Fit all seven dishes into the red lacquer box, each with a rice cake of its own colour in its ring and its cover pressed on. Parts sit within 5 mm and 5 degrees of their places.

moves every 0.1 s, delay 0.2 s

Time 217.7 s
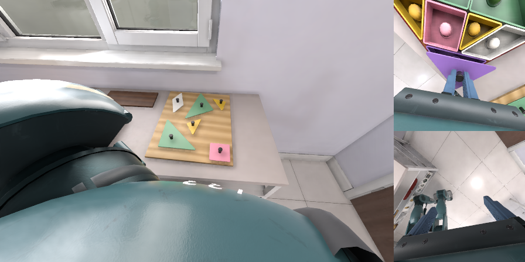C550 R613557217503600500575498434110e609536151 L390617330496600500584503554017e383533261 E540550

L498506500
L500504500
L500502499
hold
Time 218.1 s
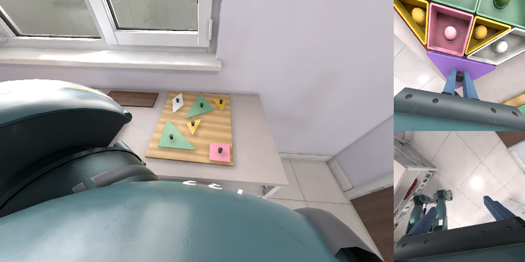C550 R613557217503600500575498434110e609536151 L388620330496600500584504553017e382533262 E540550

hold
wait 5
L500502501
L501503501
L501502501500501499500
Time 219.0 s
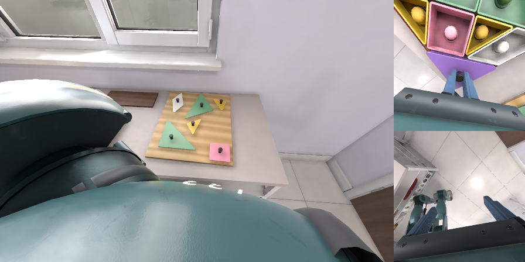C550 R613557217503600500575498434110e608536151 L388620329496600500584504553017e382533262 E540550

L500501501
L499501501500500500500
hold
L500500500
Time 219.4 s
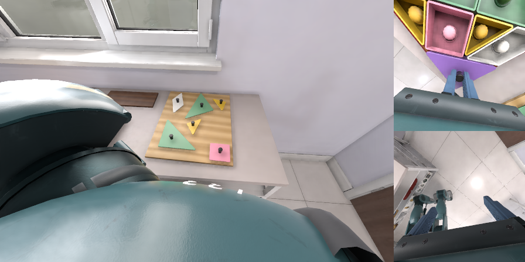C550 R613557217503600500575498434110e608536151 L389621330497600500585503553017e382534262 E540550

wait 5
L500500500
L501501500
L501502500
L501502500
L500502500e500496503
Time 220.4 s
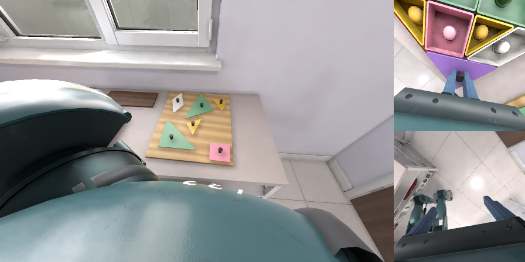C550 R613557217503600500575498434110e608536151 L389621330496600500585503553017e382534263 E540550

L500502499e500493504
Re500500500 L500503499e500493504
Le500496505
L499503500
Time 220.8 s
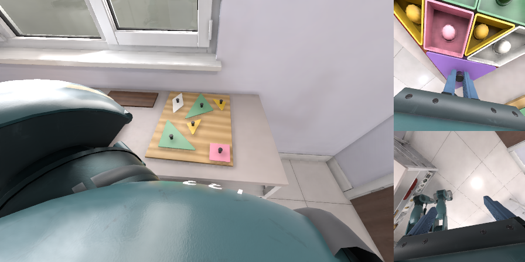C550 R613558217503600500575498434110e608535150 L389623330496600500585503553017e382533264 E540550

hold
L499504499
hold
hold
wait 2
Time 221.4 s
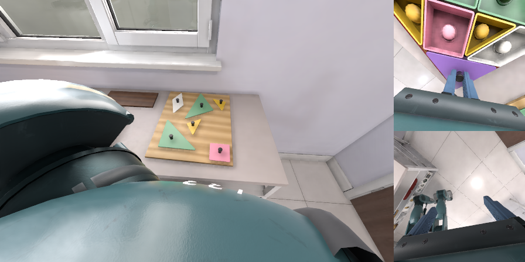C550 R613558217503600500575498434110e608536151 L388623330496600501585503553017e382531265 E540550

L499505499
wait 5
L499506499
hold
L499507499
L499508499
L499509499
hold
hold
hold
L498509499
hold
hold
hold
hold
L498508500
L498507500
L498506500
L499504500
L499503500
L499501500
L499499500
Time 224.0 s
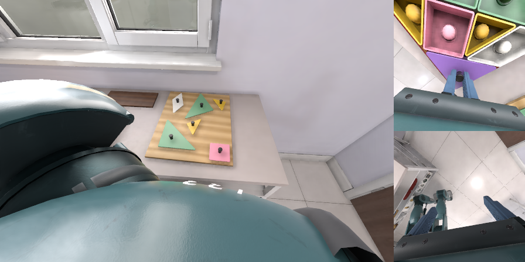C550 R613557217503600500575498434110e608536151 L389623330496600501585503553017e382531265 E540550

L499497500
L500496500
L500497499
L500498499
